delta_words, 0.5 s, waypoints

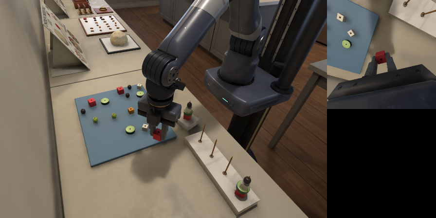R 5 460 408, 0 100 0, 91 0 -42, 26. Base. Camera 590, 3 66 75, 100 -5 0

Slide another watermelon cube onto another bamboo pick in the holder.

R right 190 up 40 near 64 cw 11 close 3
